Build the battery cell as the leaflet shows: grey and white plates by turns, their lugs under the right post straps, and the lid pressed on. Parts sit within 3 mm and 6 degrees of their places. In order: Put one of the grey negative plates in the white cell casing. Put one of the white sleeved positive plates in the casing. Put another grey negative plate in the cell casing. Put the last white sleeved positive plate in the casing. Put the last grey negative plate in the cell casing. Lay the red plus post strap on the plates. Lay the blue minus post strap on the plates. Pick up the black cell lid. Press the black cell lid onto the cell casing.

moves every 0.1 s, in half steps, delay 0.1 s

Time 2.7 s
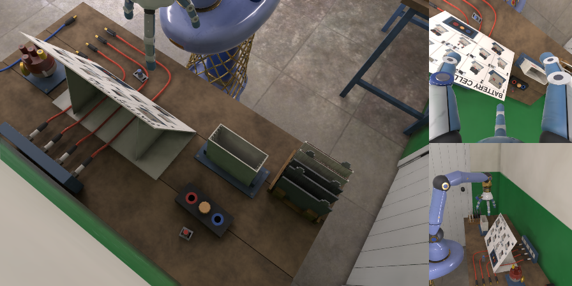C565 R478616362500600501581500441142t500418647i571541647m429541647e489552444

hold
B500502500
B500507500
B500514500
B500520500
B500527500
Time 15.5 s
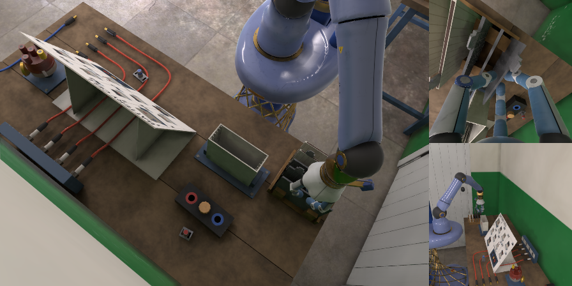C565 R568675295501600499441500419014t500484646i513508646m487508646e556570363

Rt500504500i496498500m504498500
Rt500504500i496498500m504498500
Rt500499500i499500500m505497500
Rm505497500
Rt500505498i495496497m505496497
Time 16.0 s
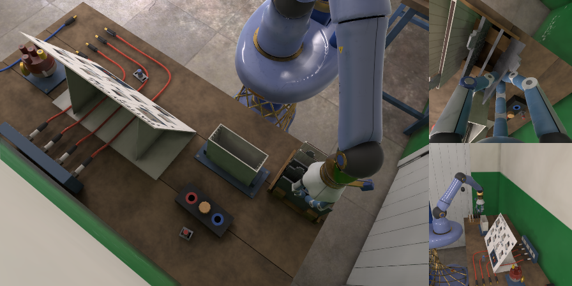C565 R568675295501600499441500419006t500488647i509506647m492506647e556570363

Rt500514493i485490490m514491489
Rt500521489i476486482m522487481
Rt500522487i475485480m524485479
Rt500521488
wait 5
R500494500
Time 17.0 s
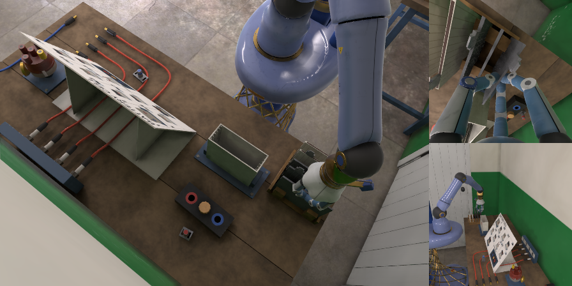C565 R568676295501600500441500419000t500490646i506504645m495504646e556570363

R500490500
R500484500
R500480500
R500476500
R498470500
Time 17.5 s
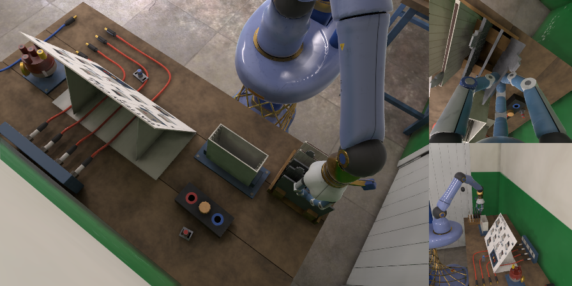C565 R568673295501600500441500419000t500490646i506504645m495504646e556569364

R498464502
R500460502
R500454502
R498448502
R498442500
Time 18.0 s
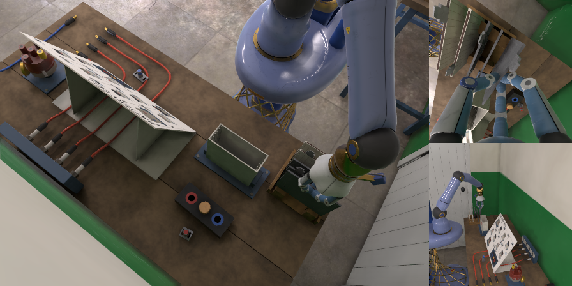C565 R568664295501600499441500419000t500490646i506504645m495504646e557566368

R500440500
R502440502
R500440502
R500444500
R500450500
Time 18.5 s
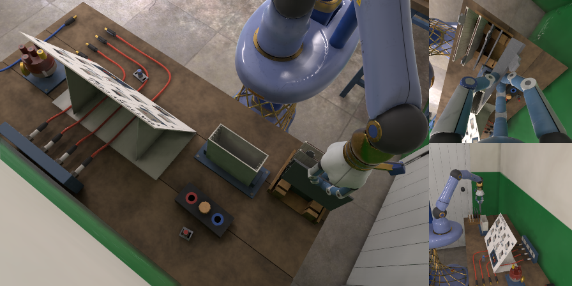C565 R568648295501600499441500419000t500490646i506504645m495504646e557562373

R500460500
R500472500
R500484500
hold
hold
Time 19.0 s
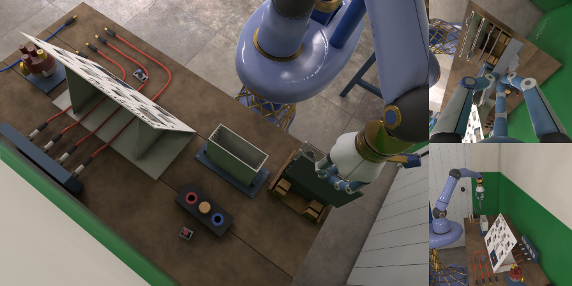C565 R568639295501600499441500419000t500490646i506504645m495504646e558561374

hold
hold
hold
hold
R493498505
R482498510
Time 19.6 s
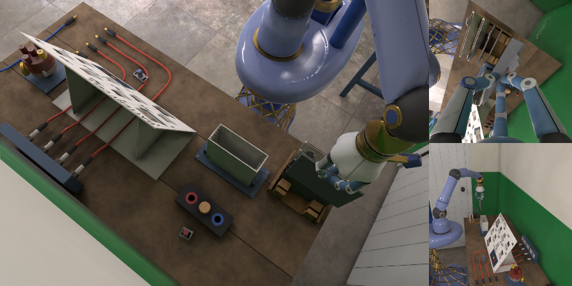C565 R568639295501600500441500419000t500490646i506504645m495504646e558561374

R469498516
R458500522
R448498528502500500500
R445496531
R443494529
